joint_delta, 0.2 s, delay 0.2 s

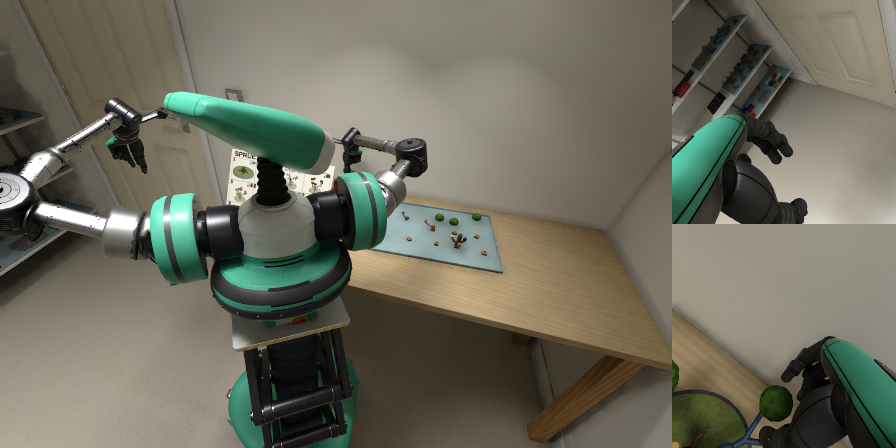R joints 108 55 -113 78 -113 55 -119, 647 -386 125, 0 2 -100, 89 -45 -1, 34, tips 15 13 125, 15 80 126, 6 44 72, -10 42 61, -21 39 57. L joints -8 110 36 115 81 -84 67, 475 368 331, 0 0 -100, -85 -53 0, 45, tips 15 -16 124, 24 -76 125, 6 -77 125, -10 -40 66, -21 -39 59. Torso joints 243. Base. Camera -538 44 835, 74 -24 -63, -28 -96 3

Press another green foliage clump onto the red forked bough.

R504501502501503505496501t500499500i500500500m500500502r500500503l500500502 L500500500500500500500501t500500500i500500500r500500500l500500500 B500500500
